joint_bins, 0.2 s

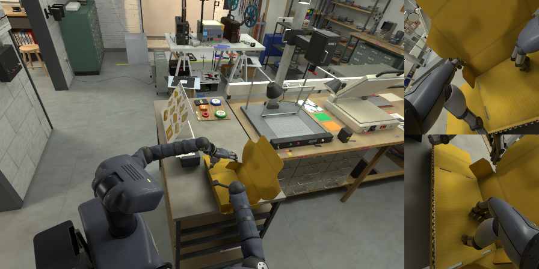R joints 71 12 -73 83 50 -67 32, 598 70 877, 0 0 -100, 81 59 0, 44, tips 15 17 124, 21 76 125, 4 76 125, -12 76 122, -28 79 110. L joints 58 44 -45 95 52 -70 22, 645 225 937, 12 -4 -99, -95 27 -13, 96, tips 15 37 106, 21 -130 107, 4 -130 108, -12 -131 105, -30 -123 86. Torso joints 631. Base. Camera 12 -384 1860, 47 62 -63, 83 -56 8

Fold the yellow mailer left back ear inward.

128 128 128 128 128 128 128 125 128 128 128 128 128 128 128 128 128 128 128 128 128 128 128 130 127 127 126 129 125 127 255 128 128 128 128 128 128 128 128 128 128 128 128 128 128 128 128 128 128 128
